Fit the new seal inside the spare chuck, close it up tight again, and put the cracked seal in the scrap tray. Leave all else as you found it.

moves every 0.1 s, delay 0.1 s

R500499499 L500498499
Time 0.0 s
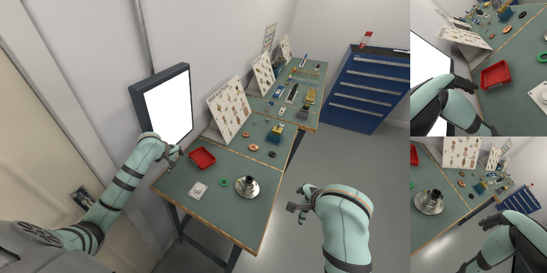C542 R573625311500600500537500593081t513490603i518589604m503589605e570628233 L469638363500600500463500407081t513510603i518411604m503410605e424621284 E522541

E490504
E465514
E432527
E403538
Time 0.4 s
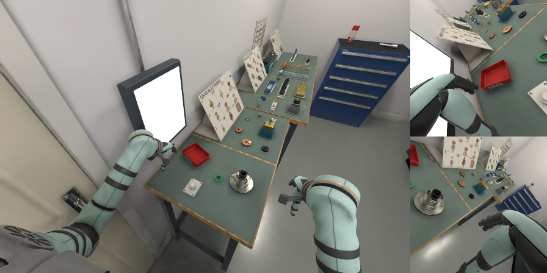C544 R566625316501600499529500596081t513490603i518589604m503589605e569627238 L458637360500600500471500404081t513510603i518411604m503410605e419621278 E518542

E387544
E390544
E410536
E444522
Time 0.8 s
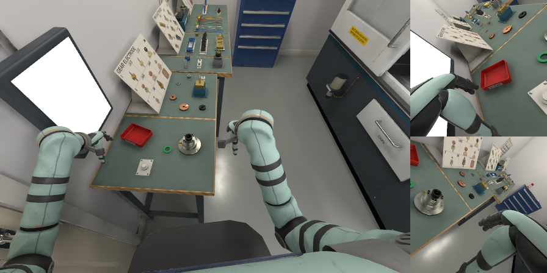C555 R515621339501600500479500598081t513490603i518589604m503589605e555623272 L399633324500600500521500402081t513510603i518411604m503410605e406616233 E488554

hold
hold
hold
hold
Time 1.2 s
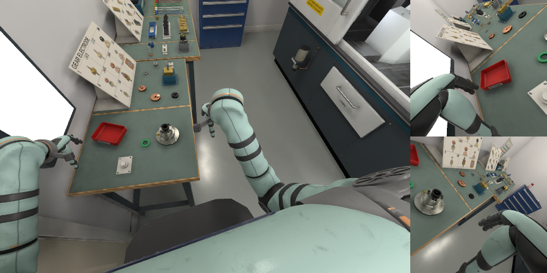C557 R504620340501600500469500595081t513490603i518589604m503589605e551622277 L391632314500600500530500405081t513510603i518411604m503410605e406616225 E483556

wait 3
B500495506
B499487516
B499478527
B499469537
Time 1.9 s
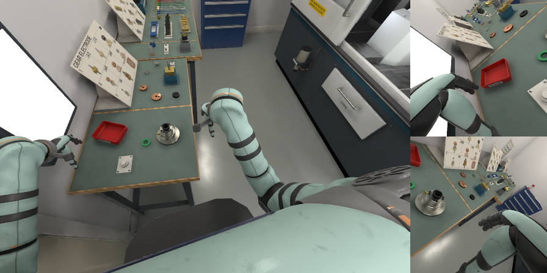C557 R505620340501600500469500595081t513490603i518589604m503589605e555623279 L392633314501600500530500405081t513510603i518411604m503410605e410616224 E483556

B499461547
B499454556
R502499500 B499448563
B499443569
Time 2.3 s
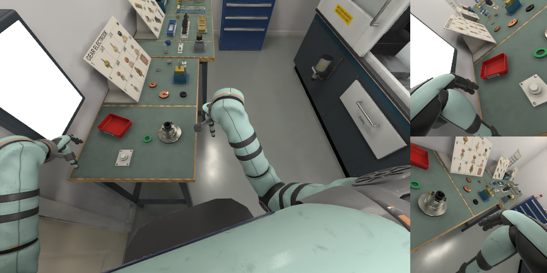C557 R505620340501600500469500595081t513490603i518589604m503589605e554623280 L392632315500600500530500405081t513510603i518411604m503410605e409616224 E483556

L501499500 B500440573
B500437576
B500436577
B500437577
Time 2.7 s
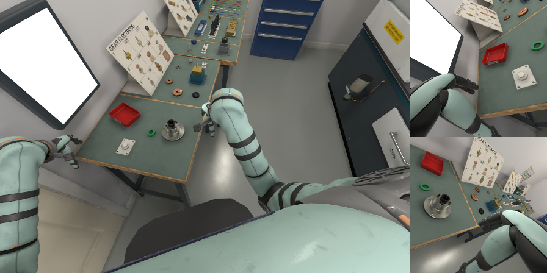C557 R505620340501600500469500595081t513490603i518589604m503589605e554623280 L391632315500600500530500405081t513510603i518411604m503410605e410616223 E483556

B500439575
B500443570
B500447564
B499453557
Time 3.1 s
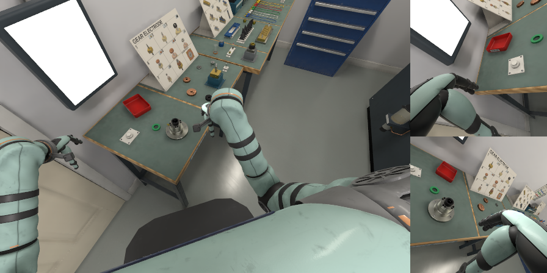C557 R504620340501600500469500595081t513490603i518589604m503589605e550622278 L391632314500600500530500405081t513510603i518411604m503410605e405616225 E483556

B499460549
B499467539
B499476529
B500485518
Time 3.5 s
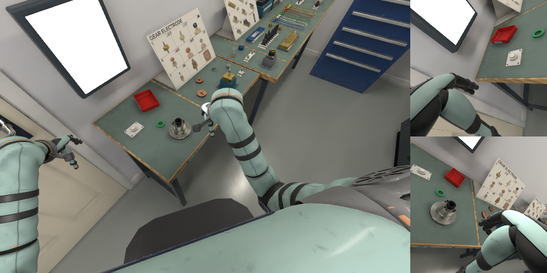C557 R504620340500600500469500595081t513490603i518589604m503589605e550622278 L391632314500600500530500405081t513510603i518411604m503410605e405616224 E483556

B500493508
B501495506
B503489513
B506480522
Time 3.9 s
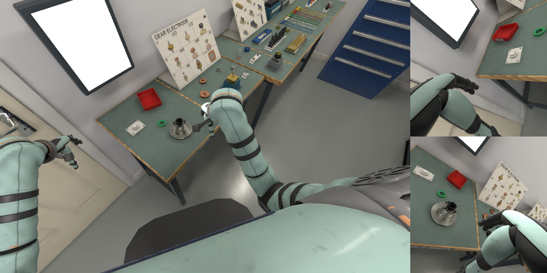C557 R505620340501600500469500595081t513490603i518589604m503589605e553623279 L391633315500600500530500405081t513510603i518411604m503410605e408616225 E483556

B508471531
B511463540
B513456548
B515449555
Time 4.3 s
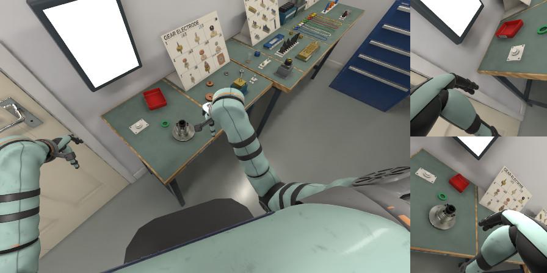C557 R505620340501600500469500595081t513490603i518589604m503589605e554623281 L392632315500600500530500405081t513510603i518411604m503410605e409616225 E483556

B517445560
B519441565
B521438569
B521435571
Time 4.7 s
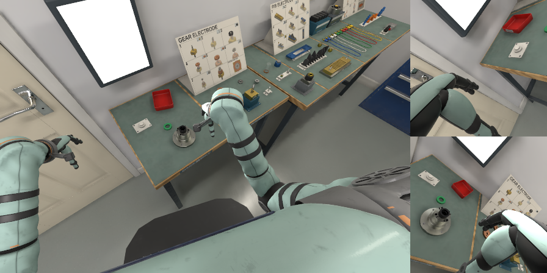C557 R504620340501600500469500595081t513490603i518589604m503589605e552623278 L391632315500600500530500405081t513510603i518411604m503410605e406616226 E483556

B521434571
B521436570
B520437569
B519440566
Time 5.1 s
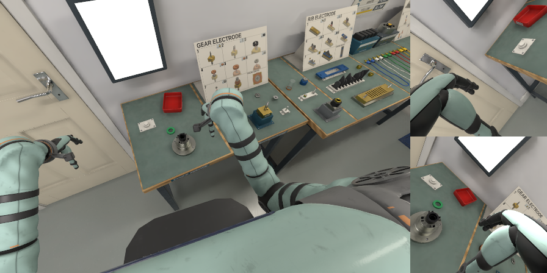C557 R504620340500600500469500595081t513490603i518589604m503589605e552622281 L391632314500600500530500405081t513510603i518411604m503410605e408616224 E483556

B518444561
B516449556
B514455550
B512461542
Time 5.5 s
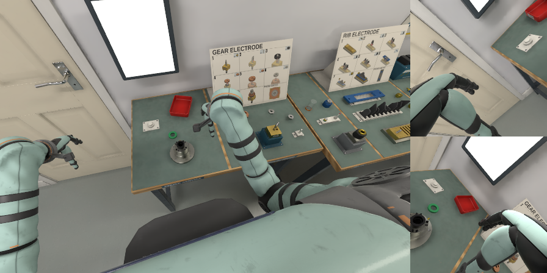C557 R504620340501600500469500595081t513490603i518589604m503589605e551622279 L391632314500600500530500405081t513510603i518411604m503410605e407616224 E483556

B509469533
B506478524
B504486515
hold
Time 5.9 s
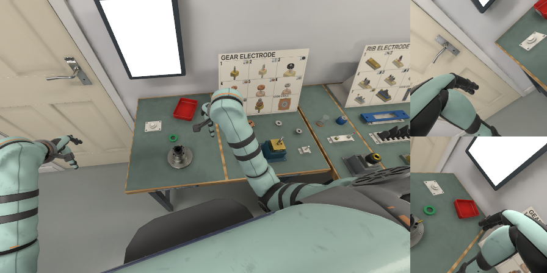C557 R504620339500600500469500595081t513490603i518589604m503589605e550622277 L391632314500600500530500405081t513510603i518411604m503410605e405616223 E483556

hold
hold
hold
hold
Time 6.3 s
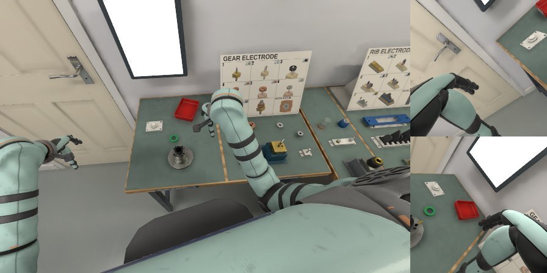C557 R505620340501600500469500595081t513490603i518589604m503589605e552623278 L391633314500600500530500405081t513510603i518411604m503410605e406616225 E483556

hold
hold
hold
hold
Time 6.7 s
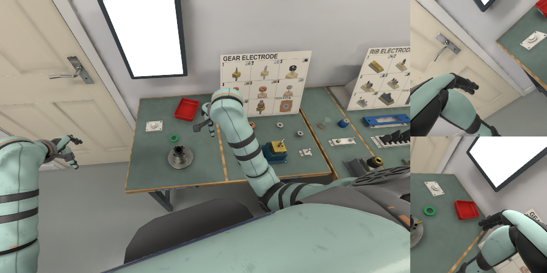C557 R504620340501600500469500595081t513490603i518589604m503589605e551622277 L391632314500600500530500405081t513510603i518411604m503410605e405616224 E483556

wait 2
Li501500500m501500500
Li502500500
Lm502500500
hold
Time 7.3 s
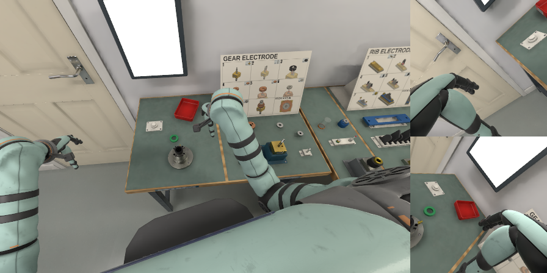C557 R504620340501600500469500595081t513490603i518589604m503589605e551622277 L391633314500600500530500405081t513510603i519411604m504410605e406616225 E483556

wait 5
Ri501500500m501500500
Ri502500500
Rm502500500
hold
hold
hold
hold
R509498502500494500500e516498508 L511498501500507500500t500498501i500505501m500503500
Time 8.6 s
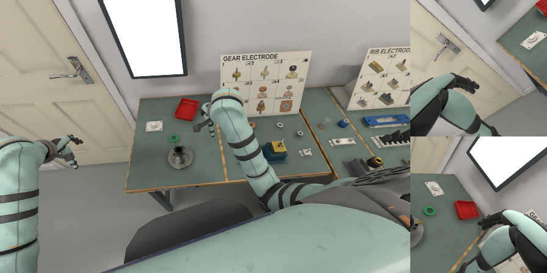C557 R504620340501600500469500595081t513490603i520589604m505589605e551622277 L391633314500600500530500405081t513510603i520411604m506411605e406616225 E483556

R517497505500488500500e533496515 L522497503500515500500t500492501i500511501m500508500
R523496508500481500500e539493516 L535495505500526500500t500488501i500514501m500512500
R526495509500475501500 L545495506501537500500t500488501i500511500m500512500
R527494509500473501500 L547495505501544500500i500504500m500506500e489492511
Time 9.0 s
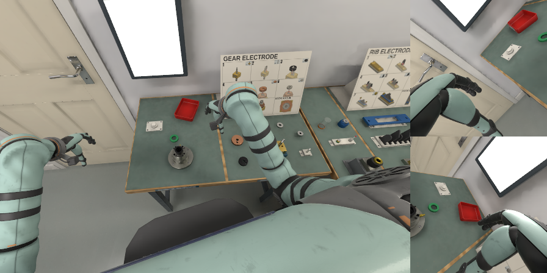C557 R513619343501600500444500583081t513490603i520589604m506589605e567620284 L405632316499600500492500400065t513501605i520425606m506422605e403614226 E483556

R527494509500475501500 L546495505500548499500t500494499i500503500m500505500e490490520
R522494508500480501500 L543494505500549498500t500497498m500504500e491488527
R517494507500486500500 L541494505500549498500t500493500i500508499m500509499e494486533
R510496504500493500500 L539495505500550499500t500501500i500501500m500502500e498486539
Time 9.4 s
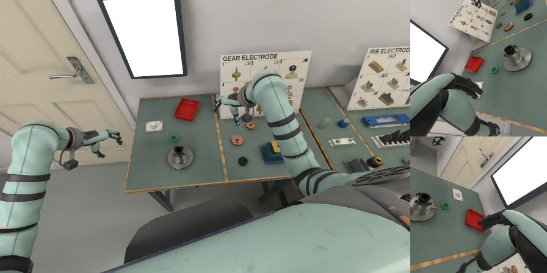C557 R522617347500600501421500562081t513490603i520589604m506589605e578616288 L424630319500600500427500431052t513493605i520429605m505428605e400609237 E483556

L537494505500550499500t500501500i500499500e503484543
R501499499 L538494505500549498500e508482546
L539494505500549498500e513479548
L539494505500549499500e519477550
